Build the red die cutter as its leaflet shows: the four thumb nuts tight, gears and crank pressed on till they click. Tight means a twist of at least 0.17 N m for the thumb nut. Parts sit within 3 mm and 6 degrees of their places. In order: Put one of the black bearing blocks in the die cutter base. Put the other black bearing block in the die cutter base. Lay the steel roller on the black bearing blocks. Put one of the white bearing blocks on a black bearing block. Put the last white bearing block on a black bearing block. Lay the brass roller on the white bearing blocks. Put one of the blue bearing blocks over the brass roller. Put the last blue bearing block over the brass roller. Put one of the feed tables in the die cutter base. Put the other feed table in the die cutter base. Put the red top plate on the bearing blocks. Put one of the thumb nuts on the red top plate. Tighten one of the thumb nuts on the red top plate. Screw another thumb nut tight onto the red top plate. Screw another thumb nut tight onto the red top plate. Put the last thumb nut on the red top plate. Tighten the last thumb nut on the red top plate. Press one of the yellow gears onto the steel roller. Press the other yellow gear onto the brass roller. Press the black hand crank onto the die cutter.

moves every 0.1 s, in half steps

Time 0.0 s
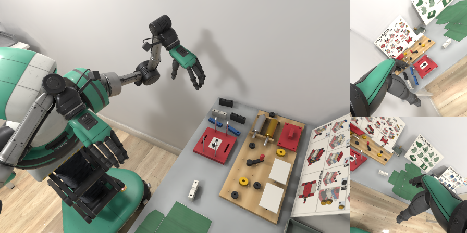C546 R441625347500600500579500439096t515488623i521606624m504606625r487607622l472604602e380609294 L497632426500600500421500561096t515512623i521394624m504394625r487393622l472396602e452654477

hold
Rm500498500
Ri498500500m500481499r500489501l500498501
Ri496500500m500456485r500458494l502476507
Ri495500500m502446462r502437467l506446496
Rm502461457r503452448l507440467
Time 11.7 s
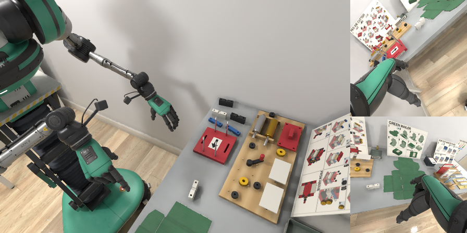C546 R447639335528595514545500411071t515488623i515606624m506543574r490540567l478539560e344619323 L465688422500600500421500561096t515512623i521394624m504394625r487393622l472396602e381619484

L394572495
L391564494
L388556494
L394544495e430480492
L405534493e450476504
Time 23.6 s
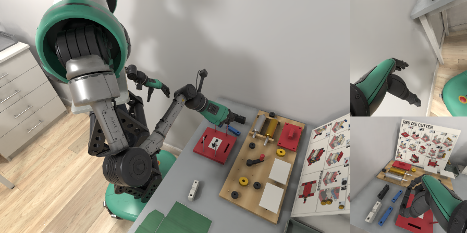C546 R532666407524588541585502447044t515505625i515584625m506545563r490543556l478542551e459617326 L456707491500600500403500476096t515512623i521394624m504394625r487393622l472396602e364611477

R500554500
R497566500
R499568498
R500564500
R500550500
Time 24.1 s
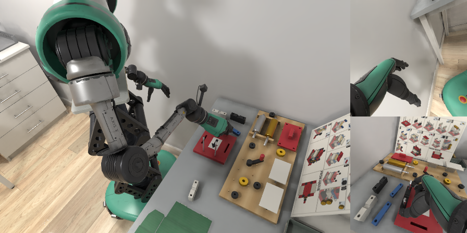C546 R532683407524588541585502447044t515505625i515584625m506545563r490543556l478542551e456620330 L456707491500600500403500476096t515512623i521394624m504394625r487393622l472396602e364611477

R498534501e501504507
R499516498499500498500
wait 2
R500502500
Rt501514499i500486499
Rt500505500i500495500
Rt500499500i500501500
Rt500499500i500501500
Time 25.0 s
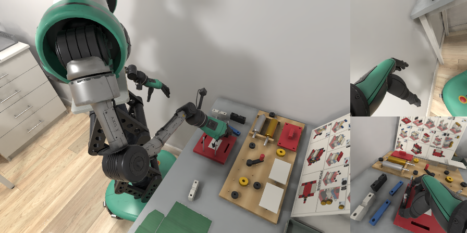C546 R532686407525588540585501447047t516503624i516586625m506545563r490543556l478542551e456621331 L456707491500600500403500476096t515512623i521394624m504394625r487393622l472396602e364611477

Rt500499500i500502500
Rt500498500i500502500
Rt500495500i500507500m500499502r500499501l500499501
Rt500494500i500508500m500499505r500499502
Rt500497500m500500506r500498506l500499504
Rt499500500m500500506r500499504l501498505
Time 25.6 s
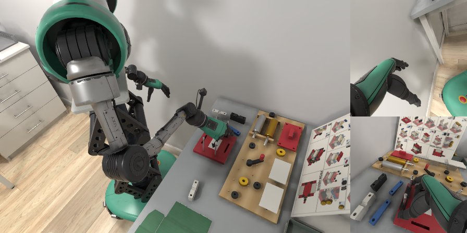C546 R532687407525588541585501447057t516497624i515595625m506544568r490541560l478540554e456621331 L456707491500600500403500476096t515512623i521394624m504394625r487393622l472396602e364611477

R500496500m500500506r501497504l501499506
R500482500m500499505r500498503
R500466500t500501500r500499503
R500448500l500500502
R503434500r500501502
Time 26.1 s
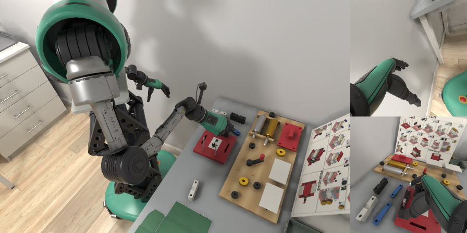C546 R532678407525588541585501447055t515499624i515595625m506543574r490539564l478539559e457620329 L456707491500600500403500476096t515512623i521394624m504394625r487393622l472396602e364611477

R509432508l501500501e519492492
R519440518
R533456532500502500500r500500501
R546470548
R557490559500504500500
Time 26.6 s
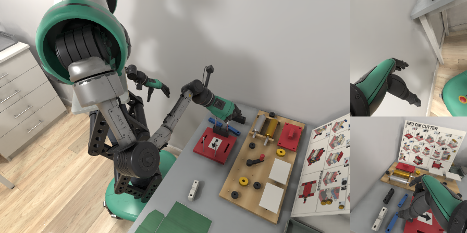C546 R541665415525588540584501446055t515499624i515595625m506543574r490540566l479539560e463621334 L456707491500600500403500476096t515512623i521394624m504394625r487393622l472396602e364611476

R564510564499504498500
R560530562499504498500e539512581
R552548556500504500500e533506574
R538556539e520506558
R521556524499502498500e509506541
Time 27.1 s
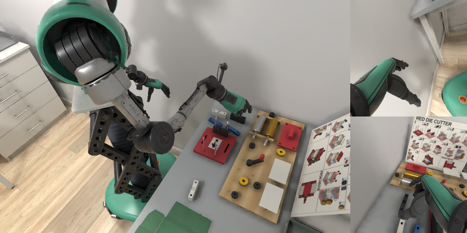C546 R555676429526588539582501443055t515499624i515595625m506543574r490540566l479539560e472625354 L456707491500600500403500476096t515512623i521394624m504394625r487393622l472396602e364611476

R510544510
R501532502
R499518498
hold
hold
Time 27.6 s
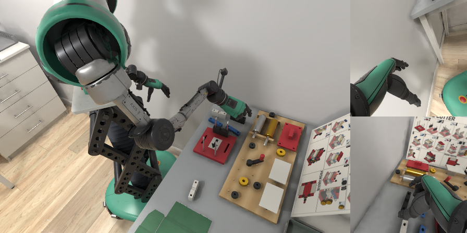C546 R556682430527588538582500443055t515499624i515595625m506543574r490540566l479539560e473625357 L456707491500600500403500476096t515512623i521394624m504394625r487393622l472396602e364611477

R499512498t500501500i499498500
R497522500501500502500
R497528500t500501500i500498500
R500528500
R499526498
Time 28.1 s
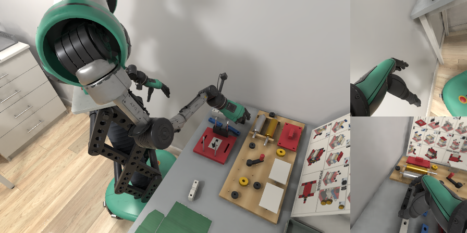C546 R555688430527588539582501443053t515500624i515593625m506543574r490540566l479539560e472626359 L456707491500600500403500476096t515512623i521394624m504394625r487393622l472396602e364611477

R500520500
R500512500
hold
hold
R499500498502500499500t500503500i500496500
Rt500505500i500494500
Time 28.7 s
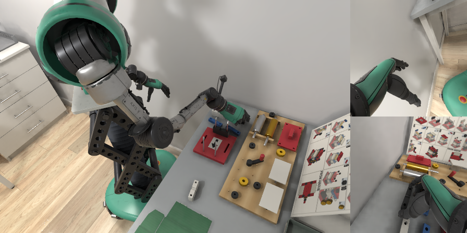C546 R555690430527588539582501443051t515501624i515592625m506543574r490540566l479539560e471626360 L456707491500600500403500476096t515512623i521394624m504394625r487393622l472396602e364611477

Rt500505500i500494500
R500498500498500501500t500505500i500494500
Rt500501500i500498500
Rt500508500i500492500m500500499r500501499l500500499
Rt501515500i501486500m500500497r500500497l500500497
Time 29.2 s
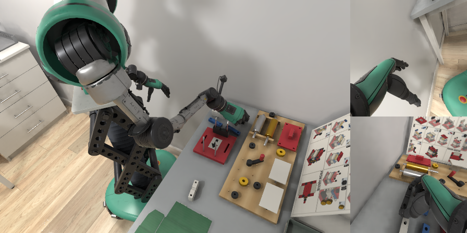C546 R555690429527588539582501443045t515505624i515586625m506543574r490540566l479539560e472626359 L456707491500600500403500476096t515512623i521394624m504394625r487393622l472396602e364611477

R500496500t501519499i501482499
R500484500m500500497r500500497l501500497
R500466497t501519499i501481499m500500497r500500497
R500444487m500500497r500500497l501500498e505492471
R497426474m500500497r500500497l500500498e504488453
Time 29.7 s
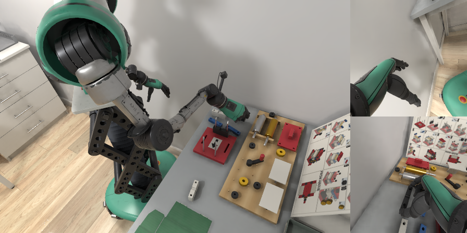C546 R555683428527588539582501443043t515506624i515585625m506543569r490540561l479540555e472625356 L456707491500600500403500476096t515512623i521394624m504394625r487393622l472396602e364611477

R489412457500498500500e498486436
R478406441500496500500m500500497r500501497l500500498e491482421
R466410428500496500500e484476408
R453420418500496500500m500500497l500501498
R439438413500496500500
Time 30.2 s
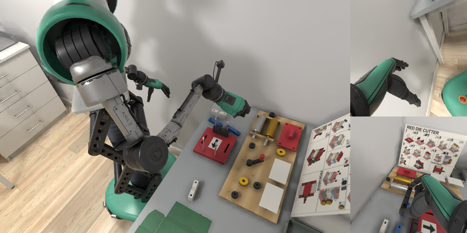C546 R547660412526588540583500445043t515506624i515585626m506544565r491540557l479540552e468620334 L456707491500600500403500476096t515512623i521394624m504394625r487393622l472396602e364611477

R428454412500496500500i502481498m500501498r499501499
R422472411498496501500e453426392
R419486414r500502499l500501499e459408397
R423500426500496500500
R434512440
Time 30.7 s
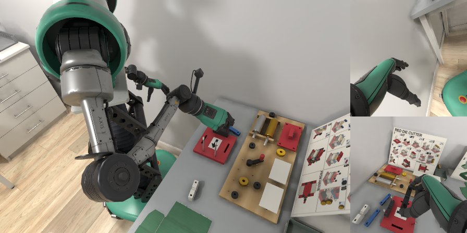C546 R526653390525588540585500447044t515506624i515585625m506545563r490542556l478542551e455599308 L456707491500600500403500476096t515512623i521394624m504394625r487393622l472396602e364611477

R450518456
R464522470
R479526483
R492524493500500503500
R499514498
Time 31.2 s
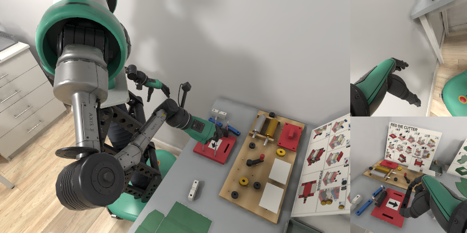C546 R517659383524588541585501448044t515506624i515585625m506545563r490543556l478542551e452590302 L456707491500600500403500476096t515512623i521394624m504394625r487393622l472396602e364611477

hold
hold
hold
R502500499497498500500
R500502497
R499506498
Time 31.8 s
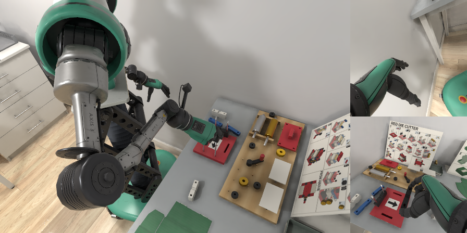C546 R517660382523589540586500449044t515506624i515585625m506545563r490543556l478542551e452591302 L456707491500600500403500476096t515512623i521394624m504394625r487393622l472396602e364611477

R500510500
R500514500
R500514500
hold
R500502500
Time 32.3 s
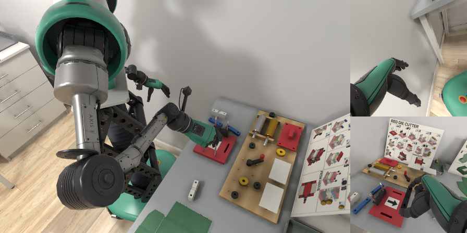C546 R517663382523589540586500449044t515506624i515585625m506545563r490543556l478542551e451593303 L456707491500600500403500476096t515512623i521394624m504394625r487393622l472396602e364611477

hold
hold
R500518500
R500540500
R500556500
R500564500500502500500e488538520
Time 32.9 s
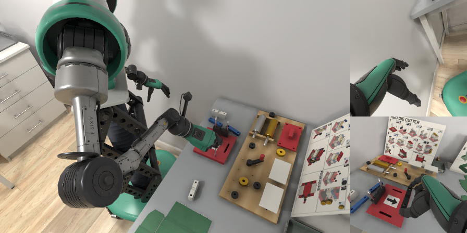C546 R517671382523589540586500449044t515506624i515585625m506545563r490543556l478542551e449597305 L456707491500600500403500476096t515512623i521394624m504394625r487393622l472396602e364611477

R500566500e490538523
R500562500
R498548501
R498532501
R499516498
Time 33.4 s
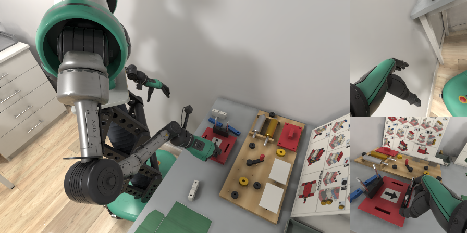C546 R517686382524589540585500448044t515506624i515585625m506545563r490543556l478542551e446606311 L456707491500600500403500476096t515512623i521394624m504394625r487393622l472396602e364611477

R500504500
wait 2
Rt500510500i501491500
Rt500499500i500499500
Ri500501500
Rt500499500i500501500
Rt500498500i500502500
Rt500498500i500502500
R500500500t500494500i500508500m500499504r500500503l500499503
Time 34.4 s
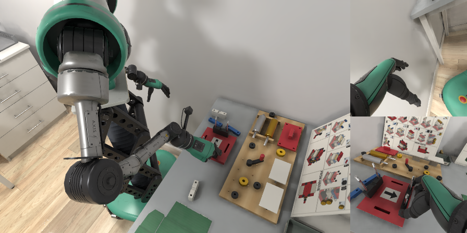C546 R517686382524589539585500448050t515502624i515589625m506544563r490543556l478542551e446606311 L456707491500600500403500476096t515512623i521394624m504394625r487393622l472396602e364611477

Rt500496500i500507500m500498507r500499504
Rm500499508r500498507l501498506
Rm500500506
R500490500m500501504r499500503l500500503
R500476500m500501503r500500502l500500502
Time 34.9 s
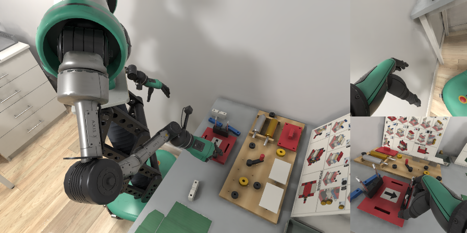C546 R517685382524589540585500448056t515498624i515595625m506543573r490541563l478540558e446606311 L456707491500600500403500476096t515512623i521394624m504394625r487393622l472396602e364611477

R502458499r500500502
R502440499m500500501
R508432504497500500500r500500501l500500501e521470481
R517434512494500499500e525482493
R539440523490500500500e528512513
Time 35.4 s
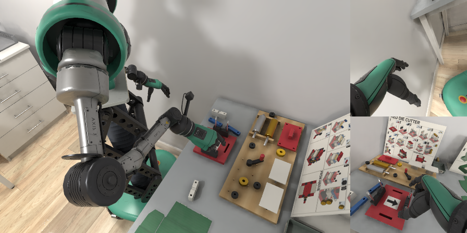C546 R520669384524590537585499448056t515498624i515595625m506544574r490541565l478539559e450599306 L456707491500600500403500476096t515512623i521394624m504394625r487393622l472396602e364611477

R563442537483502501500e535546541
R581452551478504502500e547572570
R593466559476502501500e563576593
R598484563473502501500e573566608
R598498566472502500500e576550616
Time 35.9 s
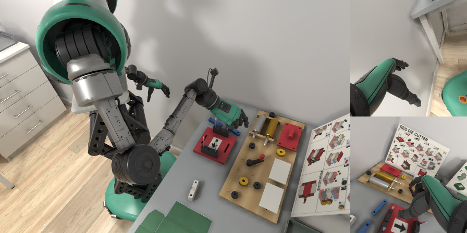C546 R544660397523596516584488447056t515498624i515595625m506544574r490541566l478539559e464616326 L456707491500600500403500476096t515512623i521394624m504394625r487393622l472396602e364611476

R598512566473504498500e576530618
R596528564474504500500
R592538558474502500500
R582548552476502499500
R568554543483502498500
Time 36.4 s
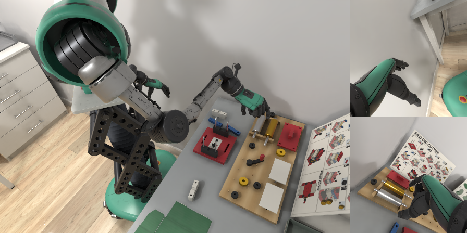C546 R569669412522597492583477449056t515498624i515595625m506544574r490541566l478539559e483619358 L456707491500600500403500476096t515512623i521394624m504394625r487393622l472396602e364611476

R549554533488502497500
R531546519492502499500
R513538507496500498500
R504526499
R500514497
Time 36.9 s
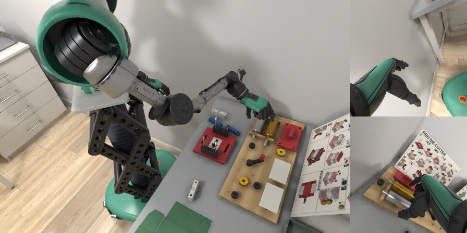C546 R575679415522597486583474450056t515498624i515595625m506544574r490541566l478539559e488617372 L456707491500600500403500476096t515512623i521394624m504394625r487393622l472396602e364611476

hold
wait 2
Rm500500501
Rt500498500i502503500m500501511
Rt500494500i505507500m499509532
Rt500491499i506508499m499537546
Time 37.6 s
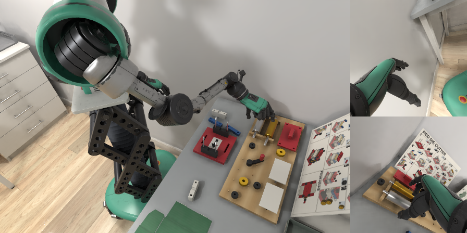C546 R575679415522597487583474450061t515496624i518599625m506544590r490541566l478539559e487617372 L456707491500600500403500476096t515512623i521394624m504394625r487393622l472396602e364611477

Rt500492499i506506499m501559536
Ri504504499m501544515
Rm501527501
hold
hold
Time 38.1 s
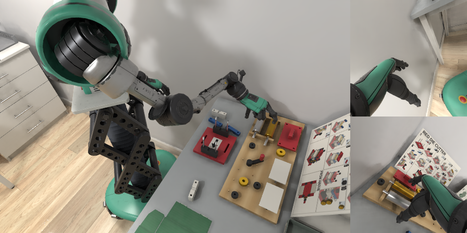C546 R575679415522597487583474450096t515488623i524606624m506605625r490541566l478539559e487617372 L456707491500600500403500476096t515512623i521394624m504394625r487393622l472396602e364611477

R500502500t500509501i500496501m500494500
R500506500t500515501i500490501m500488500
R498508501t500515501i500488501m500488500
R498508501t500513500i500488500m500488500
R498508501t500513500i500489500m500488500
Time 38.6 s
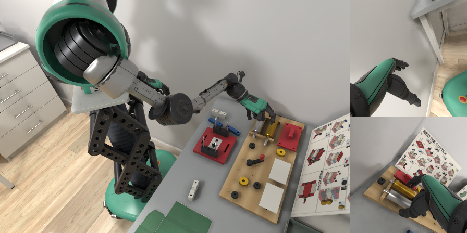C546 R574681415522597487582474450071t515505624i524592626m506591625r490541566l478539559e487617373 L456707491500600500403500476096t515512623i521394624m504394625r487393622l472396602e364611477

R500508500t500514500i500489500m500488500
R500506500t500511500i500489500m500488500
R500506500t500503500i500489500m500494500
R500518500t500502500i500495500m500495500
R499530498t500498500i500499500m500499500
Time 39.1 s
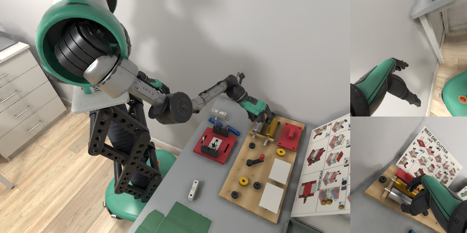C546 R574684415522597487583474450042t515518624i524576626m506576625r490541566l478539559e487617375 L456707491500600500403500476096t515512623i521394624m504394625r487393622l472396602e364611477

R500530500t500504499i500498499m500497499l501500499
R500524500t500501500i500497500m500498500l501500500
R500512500t500503500m500498500
Rt500509498i499495499m500495499r500500498l500500498
Rt499500500i499500500m501500500r500500501l500500501
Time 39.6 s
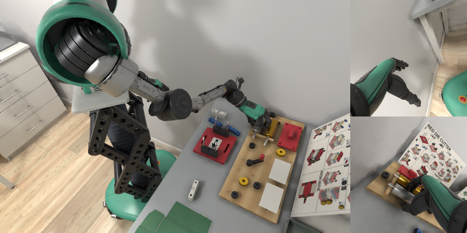C546 R574689415523597487582474450034t515523624i524572625m506572625r490541565l479539559e487616378 L456707491500600500403500476096t515512623i521394624m504394625r487393622l472396602e364611477

Ri500501500m500501500l500500501
Rt500498501i501500501m500500501
Rt500506500i501493500m500493500
R500500500503500500500t500512500i500488500m500488500
Rt501504499i499498499m500499499r500500499
